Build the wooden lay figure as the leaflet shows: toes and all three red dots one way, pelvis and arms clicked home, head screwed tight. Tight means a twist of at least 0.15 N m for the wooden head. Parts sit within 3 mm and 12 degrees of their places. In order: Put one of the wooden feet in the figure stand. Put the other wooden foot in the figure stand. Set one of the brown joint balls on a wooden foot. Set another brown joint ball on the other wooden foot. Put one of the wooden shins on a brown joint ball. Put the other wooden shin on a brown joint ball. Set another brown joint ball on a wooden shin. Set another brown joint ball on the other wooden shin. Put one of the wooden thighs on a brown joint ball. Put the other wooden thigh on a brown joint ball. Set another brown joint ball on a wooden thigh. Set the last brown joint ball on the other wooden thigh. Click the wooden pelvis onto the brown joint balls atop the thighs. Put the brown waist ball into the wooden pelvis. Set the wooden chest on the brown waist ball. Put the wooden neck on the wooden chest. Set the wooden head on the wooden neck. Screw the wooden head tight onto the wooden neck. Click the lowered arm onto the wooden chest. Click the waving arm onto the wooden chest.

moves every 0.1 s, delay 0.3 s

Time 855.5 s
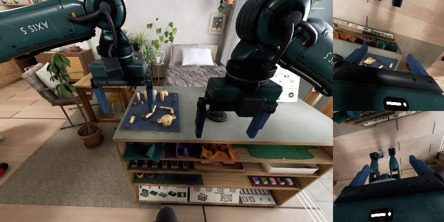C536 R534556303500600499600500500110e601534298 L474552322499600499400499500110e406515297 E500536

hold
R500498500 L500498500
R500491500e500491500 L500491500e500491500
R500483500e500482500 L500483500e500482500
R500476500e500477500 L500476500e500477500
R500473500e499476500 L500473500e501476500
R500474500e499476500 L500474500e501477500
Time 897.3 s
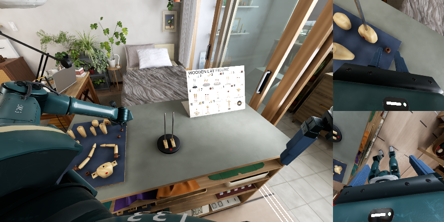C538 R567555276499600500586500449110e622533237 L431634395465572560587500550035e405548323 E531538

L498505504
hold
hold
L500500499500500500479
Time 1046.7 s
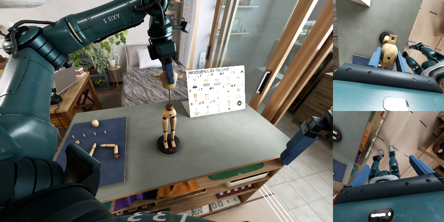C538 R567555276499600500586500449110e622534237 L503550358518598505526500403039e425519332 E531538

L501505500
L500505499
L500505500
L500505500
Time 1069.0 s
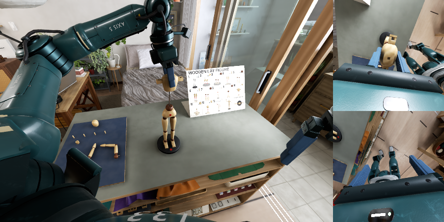C538 R567555276499600500586500449110e622534237 L504554359517598505527500404039e427524334 E531538

L500505500
L500505500
L500505500
L500505500
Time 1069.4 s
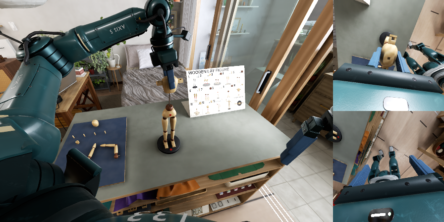C538 R567555276499600500586500449110e622534237 L504556359517598505527500404039e426525334 E531538

L500505500
L500505500
L500504500
hold
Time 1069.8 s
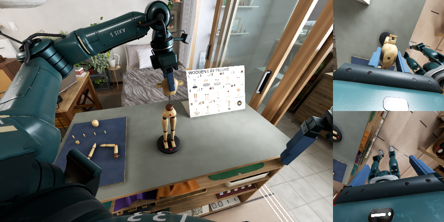C538 R567555276499600500586500449110e622534237 L504558359517598505527500404039e426526334 E531538

hold
hold
L500507500
L500515500
L500522500
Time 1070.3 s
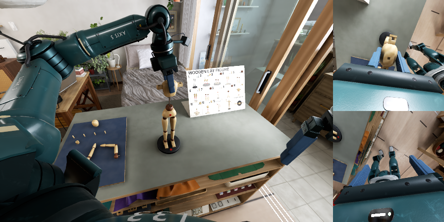C538 R567555276499600500586500449110e622534237 L504560359517598505527500404039e426526334 E531538

L500524499
L500521499
L500515500
L500508500
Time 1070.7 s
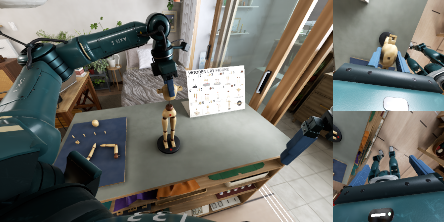C538 R567555276499600500586500449110e622534237 L504565359517598505527500404039e425529334 E531538

L500503500500500500514
L500500500500500500512
hold
L500499500
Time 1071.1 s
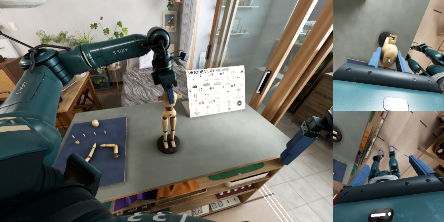C538 R567555276499600500586500449110e622534237 L504572359517598505527500404039e424531334 E531538

hold
hold
hold
L498489499
L495477499500500500479
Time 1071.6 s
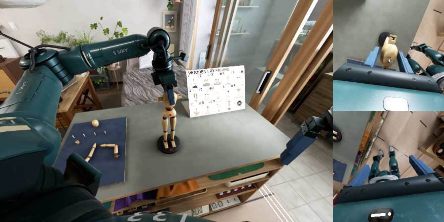C538 R567555276499600500586500449110e622534237 L504572359517598505527500404051e424531334 E531538

L487466498501498500500
L477467497501495499500
L464486497500491498500
L453510498500487497500
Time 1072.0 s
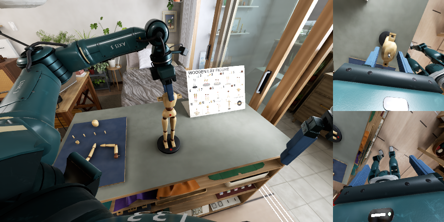C538 R567555276499600500586500449110e622534237 L502566359517598505527500404045e423530334 E531538

L449525499501484497500
L449528498501484498500
L450528498501484498500
L451529498502484498500
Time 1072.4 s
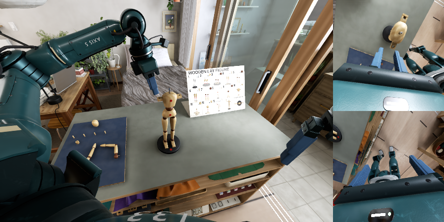C538 R567555276499600500586500449110e622534237 L486563358520598509541500409030e411531328 E531538

L451530499502484498500
L450530499502485498500
Re500500501 L450530498502485498500e474513455
L451530498502484498500e479513455
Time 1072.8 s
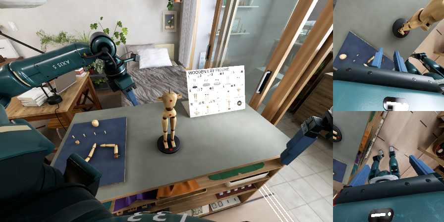C538 R567555276499600500586500449110e622534237 L465575357520597516562500421030e394538312 E531538

L452530498502484498500e483512456
L450530498502484499500
L450530499503485499500
L450530499503485499500
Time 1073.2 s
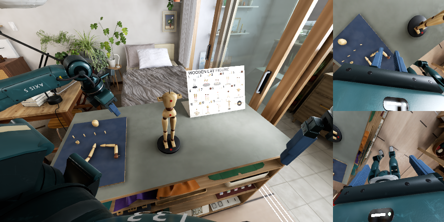C538 R567555276499600500586500449110e622534237 L444588356519595524578500438030e382544293 E531538

L450530498503484499500
L450530498503484499500e497506469
L450530498503484499500e499507475
L450529498503484499500e500506479
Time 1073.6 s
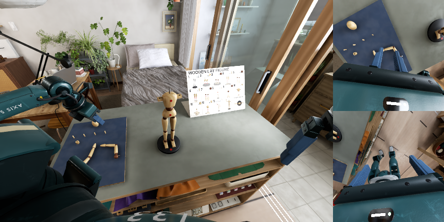C538 R567555276499600500586500449110e622534237 L423601356515594531590500457030e378546275 E531538

L449530498503484500500e500504482
L450530498503485500500e501507487
L454530499503486500500e501507493
L462529502503488500500e501508500
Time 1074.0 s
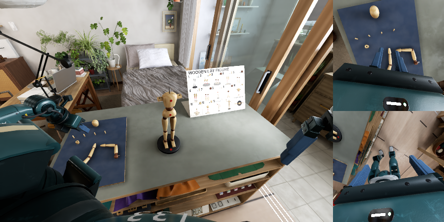C538 R567555276499600500586500449110e622534237 L402614355508592538598499479030e377548264 E531538

L476527505501492500500e501508506
L489521507
L496512505
hold
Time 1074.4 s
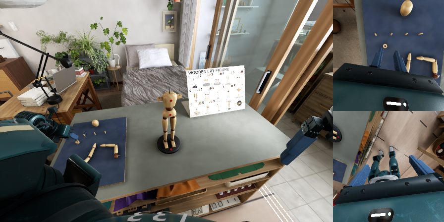C538 R567555276499600500586500449110e622534237 L384627355501591542600500498030e377551261 E531538

hold
hold
L501505503
L502510506
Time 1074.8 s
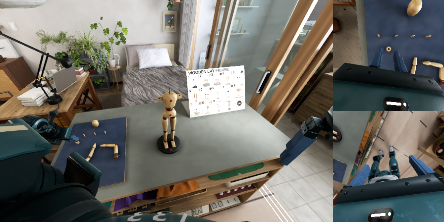C538 R567556276499600500586500449110e622534237 L383631357500591542600500500030e377553264 E531538

L502512507
L501512507
L500512506
L500511505
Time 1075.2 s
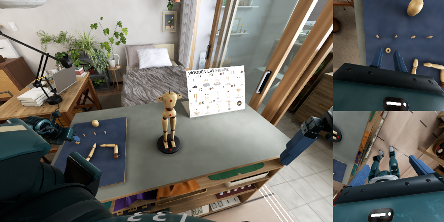C538 R567556276499600500586500449110e622534237 L383634358500591542600500500030e378553266 E531538

L500506503
hold
hold
L500500499501499500480
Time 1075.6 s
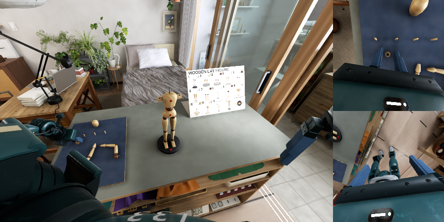C538 R567556276499600500586500449110e622534237 L383639361500591542600500500030e378554271 E531538

hold
L500501500500500500500
hold
L500500500
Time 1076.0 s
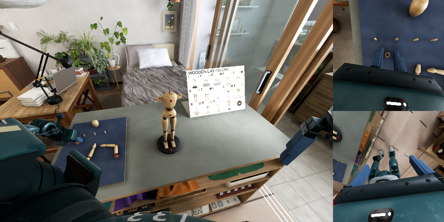C538 R567556276499600500586500449110e622534237 L383639361500590543600500501022e378554271 E531538

hold
L500500500500500500495
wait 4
L500489500e500502494
L503478500
L516470499
